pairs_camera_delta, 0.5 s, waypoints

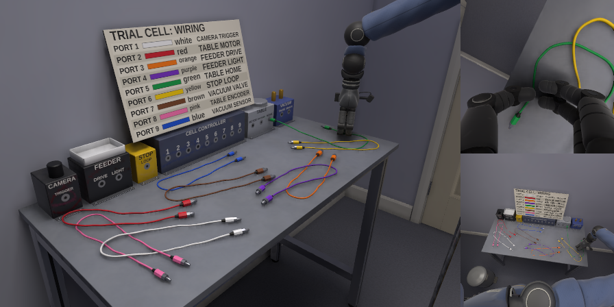R 434 -78 1384, 0 91 42, -30 40 -87, 4, tips 0 -14 158, 15 12 160, -15 12 159. Camera 505, 0 -91 -41

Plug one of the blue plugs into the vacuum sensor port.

position x=-1 y=-14 z=-6 rotation rx=+0.0 ry=+0.4 rz=+0.2 grip=+14 thumb thumb_x=+0 thumb_y=-7 thumb_z=+1 index index_x=+0 index_y=+7 index_z=+0 middle middle_x=+0 middle_y=+6 middle_z=+0
